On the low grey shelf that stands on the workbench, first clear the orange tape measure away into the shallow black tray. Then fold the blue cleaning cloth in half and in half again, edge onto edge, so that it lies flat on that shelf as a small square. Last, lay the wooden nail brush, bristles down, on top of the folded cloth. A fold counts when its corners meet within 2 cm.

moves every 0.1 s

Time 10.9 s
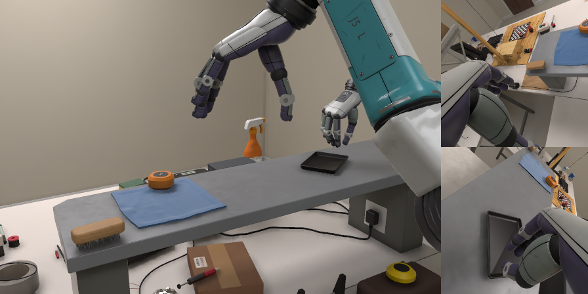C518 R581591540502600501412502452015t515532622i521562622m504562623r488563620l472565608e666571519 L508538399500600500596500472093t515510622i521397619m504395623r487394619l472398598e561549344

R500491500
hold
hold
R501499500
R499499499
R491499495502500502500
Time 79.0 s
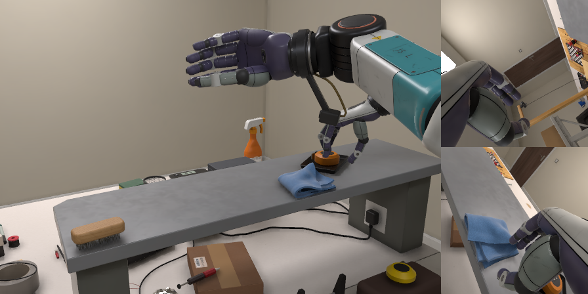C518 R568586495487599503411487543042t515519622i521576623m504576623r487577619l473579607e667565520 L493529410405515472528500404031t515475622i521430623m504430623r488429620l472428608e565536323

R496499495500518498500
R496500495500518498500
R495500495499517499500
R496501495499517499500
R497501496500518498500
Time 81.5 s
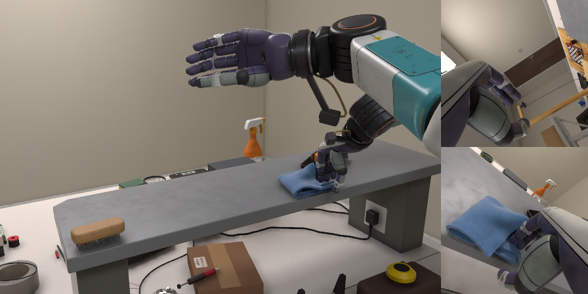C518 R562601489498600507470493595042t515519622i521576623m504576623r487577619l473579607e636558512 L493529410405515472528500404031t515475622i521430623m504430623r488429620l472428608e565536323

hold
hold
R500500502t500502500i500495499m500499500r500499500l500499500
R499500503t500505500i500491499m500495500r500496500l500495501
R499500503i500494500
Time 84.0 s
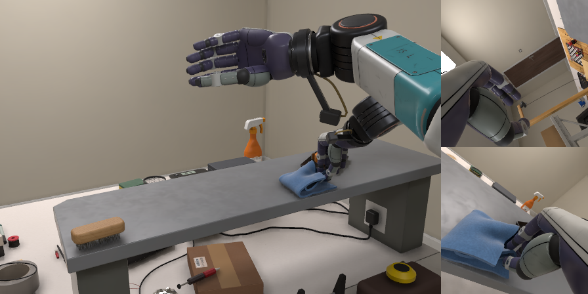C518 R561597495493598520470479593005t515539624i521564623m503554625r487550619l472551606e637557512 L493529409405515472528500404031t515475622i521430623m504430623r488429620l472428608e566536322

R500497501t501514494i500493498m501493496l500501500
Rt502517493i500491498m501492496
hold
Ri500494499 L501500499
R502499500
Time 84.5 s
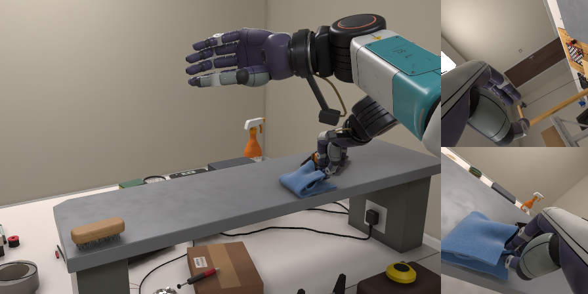C518 R561596495494598520470479593002t515540623i521559622m504554625r487551619l472552606e637557512 L493529410405515472528500404031t515475622i521430623m504430623r488429620l472428608e565536323

R505499502r500499500
R507499503
R507500504
R506500503
hold
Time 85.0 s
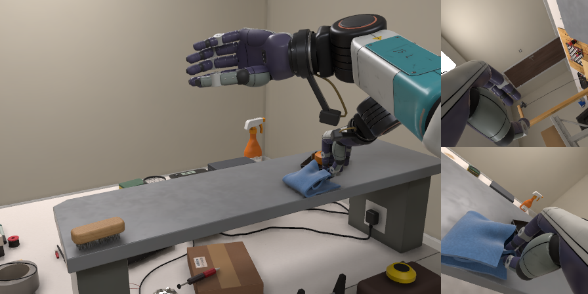C518 R564596496493598520470479593001t515540623i521559622m504554625r487550619l472552606e640557514 L493529409405515472528500404031t515475622i521430623m504430623r488429620l472428608e565536323

hold
hold
hold
hold
R501499501
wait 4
Lt509495501i500492500m500497501
Lt534480496i502469497m500488502r499491501l499498500
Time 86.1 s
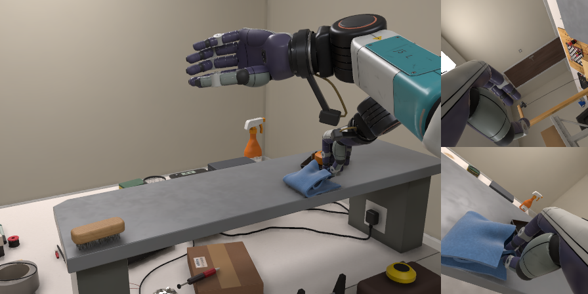C518 R564596497494598520470479593001t515540623i521559622m504554625r487550619l472552606e640557514 L493529409405515472528500404031t517475622i521428623m504430623r488429620l472428608e565536322

Lt549461483i504450487m500457499r498470499l496488498
Lt542446466i505444474m500434483r496446487l491468488
Lt512441457m500438474r496447479l490459478
Lt493456465i502482485m501467481r497460474l492466476
Lt486474479i501495494m501490491r499486490l497486488
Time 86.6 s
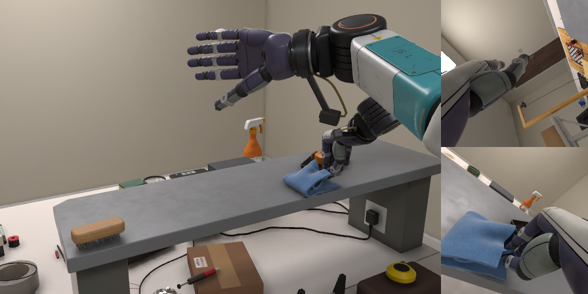C518 R564596497494598520470479593001t515540623i521559622m504554625r487550619l472552606e640557514 L493529409405515472528500404030t566405580i526365598m504357604r483367602l461386589e565536322

Lt491492495i498503503m500499499r500495495l499495495
Lt496510508i492528520m499521514r501514511l500503503
Lt492526514i491559526m499573517r503554520l503525516
Lt482539511i494576517m501594495r506591499l511563513
Lt469546499i498554505m503581470r507586472l517576489
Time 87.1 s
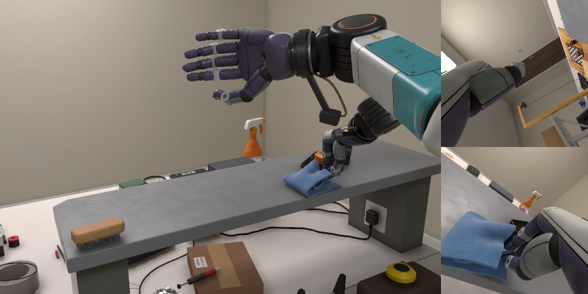C518 R564596497494598520470479593001t515540623i521559622m504554625r487550619l472552606e641557514 L493529410405515472528500404000t548420587i517418623m503422621r488416618l465409601e565536323

Lt474534493r503551466l515558471
L500499499t485520494r501518475l511526473
Lt494507497i500503499m500504493r501505492l506506487
R501499500 L500500500t498502499i501507498r501502493l502502495
L501500501t497502499r501501496
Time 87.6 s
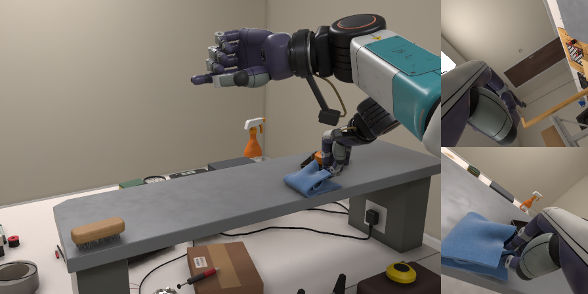C518 R564596497494598520470479593001t515540623i521559622m504554625r487550619l472552606e640557514 L493529409405515472528500404000t523454581i517446620m506463588r491468581l480468572e565536322

R501499500 L504502504500502498500m500500499
L506505507501504495500
L509509511502506491500
L512513515502508488500
L514515518502510487500
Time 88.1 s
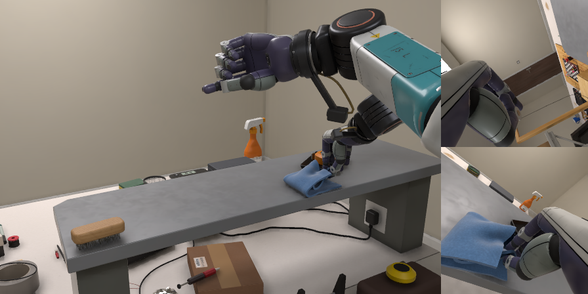C518 R564596497494598520470479593001t515540623i521559622m504554625r487550619l472552606e640557514 L496533415406528481520499402000t521455580i518450619m506464587r492468578l481468571e565536323

L515516519503510486500e499500504
R500500500 L515516519503510485500e499499505
L515516519503511485500
L515517519503511485500
L514516519503510485500
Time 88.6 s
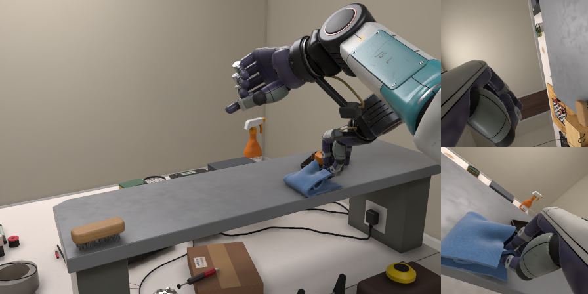C518 R564596497494598520470479593001t515540623i521559622m504554625r487550619l472552606e640557514 L505544426415553501500502400000t521455580i518450619m506464587r492468578l481468571e564538326

L514516520503510485500
L514516520503511485500
L514517519503511486500
L513517519502511486500
L513517519502510485500
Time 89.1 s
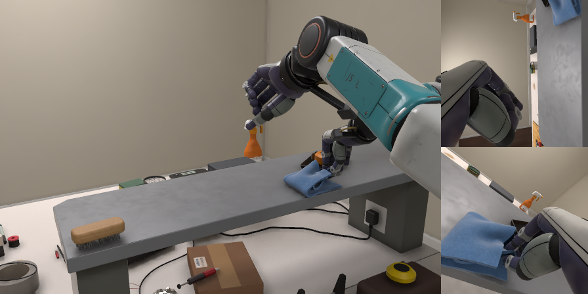C518 R564596497494598520470479593001t515540623i521559622m504554625r487550619l472552606e640557514 L513554438435574519481509402000t521455580i518450619m506464587r492468578l481468571e562543332

L514517520503510485500
L514518520503510485500
L513517520503510485500
L513517519503511486500
L514518520503511486500
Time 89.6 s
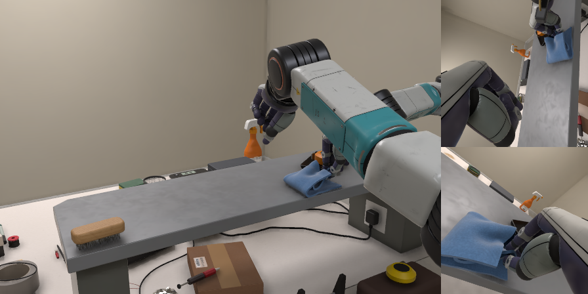C518 R564596496493598520470479593001t515540623i521559622m504554625r487550619l472552606e640557514 L521564449463587533467522408000t521455580i518450619m506464587r492468578l481468571e561552343

R500500500 L512519520503510485500
R500500501 L512519521503510485500e502513528
L514519522502510486500
L516520524502509487500
L519525528502508489500
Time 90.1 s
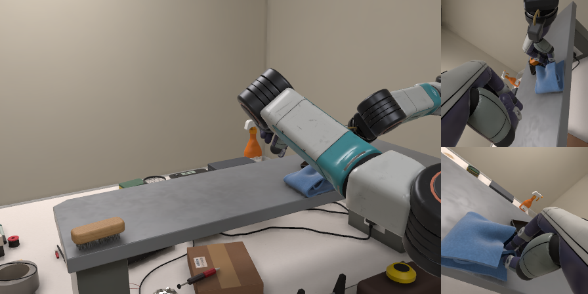C518 R564596497494598520470479593001t515540623i521559622m504554625r487550619l472552606e640557514 L530575462495591542458536417000t521455580i518450619m506464587r492468578l481468571e563560359

R500499499 L521529531502506492500
L522530531501504493500
L521527530501504494500e512510528
L517521524501503495500e509503524
L512516518501502497500e507500519
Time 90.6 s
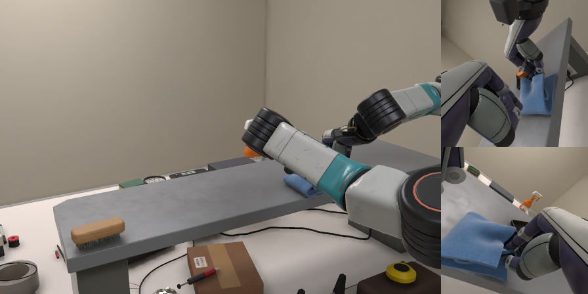C518 R564596497494598520470479593001t515540623i521559622m504554625r487550619l472552606e640557514 L541590478512589544456544422000t521455580i518450619m506464587r492468578l481468571e569567375

L507509509e504500510
L503502502500501499500e502499504
L501499500
L500500500500500500500
hold
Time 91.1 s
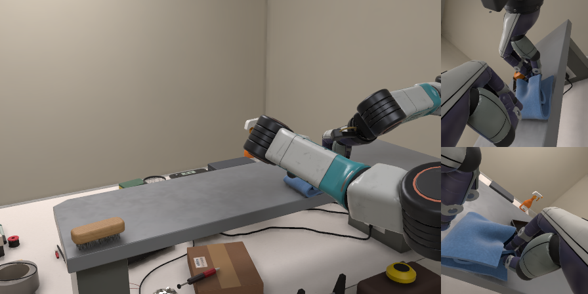C518 R564596497494598520470479593001t515540623i521559622m504554625r487550619l472552606e640557514 L543592481514589544456545423000t521455580i518450619m506464587r492468578l481468571e570567378

hold
L504506502
L508512505e500503498
L507514504e500503497
L504511501e499502498
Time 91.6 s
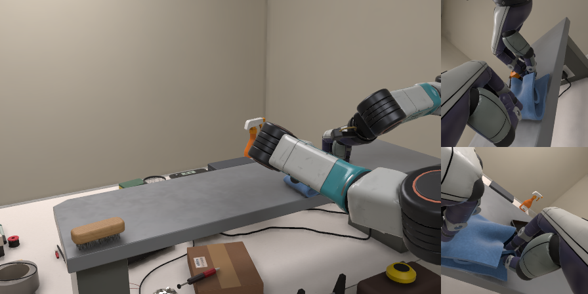C518 R564596497494598520470479593001t515540623i521559622m504554625r487550619l472552606e640557514 L545597482514589544456545423000t521455580i518450619m506464587r492468578l481468571e570568377

L502512500e500503499
L500511500e501503500
L500511500
L502510500
L501506500
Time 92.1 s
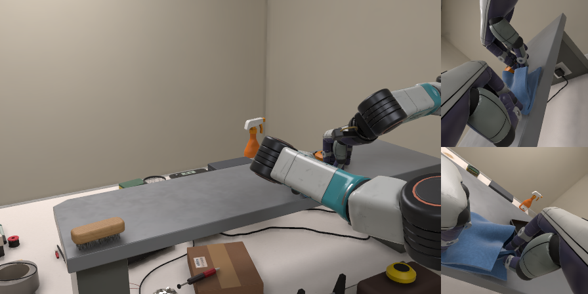C518 R565596497494598520470479593001t515540623i521559622m504554625r487550619l472552606e641557514 L546603482514589544456545423000t521455580i518450619m506464587r492468578l481468571e570570378

L499503499
R500500500
hold
hold
R503500501
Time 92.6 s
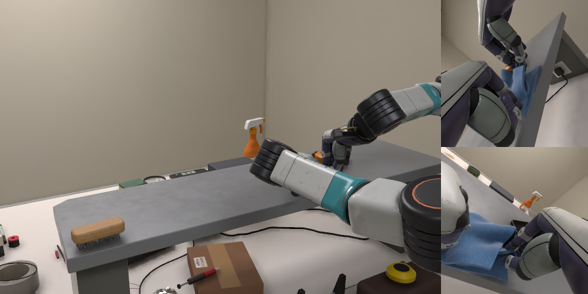C518 R564596497494598520470479593001t515540623i521559622m504554625r487550619l472552606e640557514 L545603482514589544456545423000t521455580i518449620m506464587r492468578l481468571e570571377

R507500503e507496503
R508499504 Li500502499
R507499503
hold
R501500501 Li500504499
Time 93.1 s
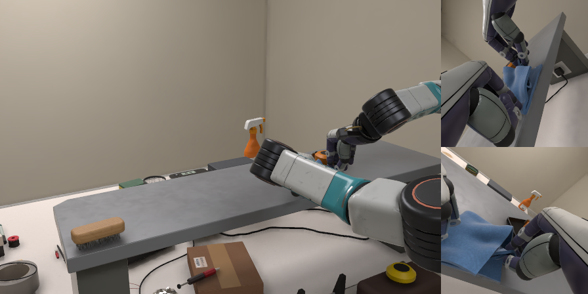C518 R567596498493598520470479593001t515540623i521559622m504554625r487550619l472552606e643556515 L546603482514589544456545423000t521455580i518450619m506464587r492468578l481468571e570571378

hold
hold
Li500502499
R500500500499500499500
R500501500496500498500
R500503500492500498500
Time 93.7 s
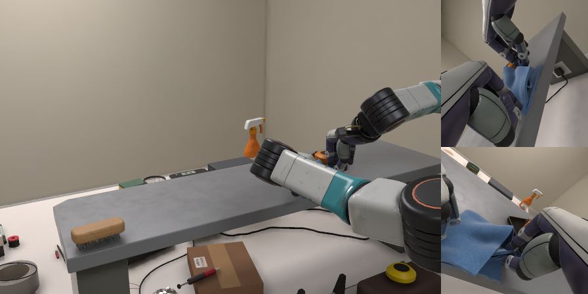C518 R567597498495598517470482594001t515540623i521559622m504554625r487550619l472552606e644556515 L546603482514589544456545423000t521455580i518450619m506464587r492468578l481468571e570571378

R501504501488500497500 Li500503499
R501505501487500496500 Li500504498
R500505501488500496500
R500504501489500497500 Li501504498
R500503501491500498500 Li501505498
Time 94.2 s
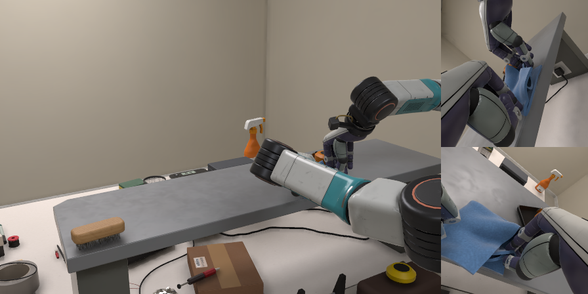C518 R567599498501600495470505595001t516540623i521559622m504554624r487550619l472552606e647557516 L546603482514589544456545423000t521455580i518453618m506464587r492468578l481468571e570571378

R500502500495500498500 Li501506498
R500501500498500499500t501517493 Li501507497
R500500499
hold
Li501504498
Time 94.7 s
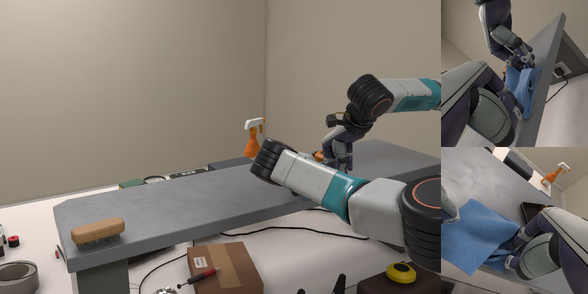C518 R567600498503599490470510595001t516540623i521558622m504554624r487550619l472552606e647557516 L546603482514589544456545423000t521455580i519457616m506464587r492468578l481468571e570571378

hold
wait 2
R500501500 Li499502499
hold
Li500503499
hold
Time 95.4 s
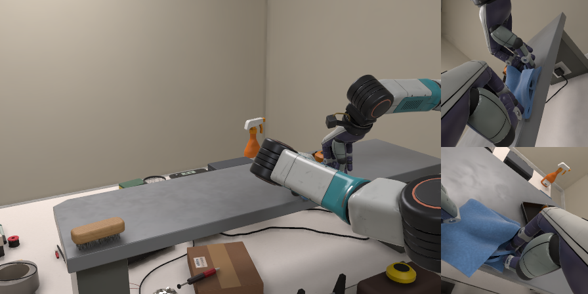C518 R567600498503600491470510595001t516540623i521558622m504554624r487550619l472552606e647557516 L546603482514589544456545423000t521455580i519458616m506464587r492468578l481468571e570571378

Li500502499
R501499498t500509496i499500500m500498498r500505501l499505501
R502499497t500493499i500509501m500513501r500513501l499513502 L500501500t500499500
R501500497501500500500t499481499i500514501m500520499r500522501l501518501 Li500501499
R501500498t499478499i500515501r500520500l500518500
